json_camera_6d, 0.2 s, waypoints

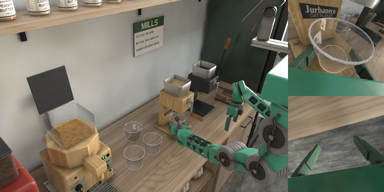R 521 169 1374, 0 86 52, 68 -38 63, 104. L 216 187 1536, -4 -20 98, 100 -1 4, 91. Base. Camera 988, 0 -86 -52
{"right": {"position": [0.521, 0.169, 1.374], "rotation": [-0.737, -0.353, 0.576, 0.676, -0.380, 0.632], "gripper": 0.104}, "left": {"position": [0.216, 0.187, 1.536], "rotation": [-0.005, -0.980, -0.197, 0.999, -0.014, 0.043], "gripper": 0.091}, "base": [0.000, 0.000, 0.000]}

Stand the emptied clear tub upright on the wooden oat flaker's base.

{"right": {"position": [0.521, 0.169, 1.373], "rotation": [-0.737, -0.352, 0.576, 0.675, -0.378, 0.633], "gripper": 0.104}, "left": {"position": [0.216, 0.189, 1.542], "rotation": [-0.006, -0.981, -0.195, 0.999, -0.014, 0.043], "gripper": 0.086}, "base": [0.000, 0.001, 0.000]}
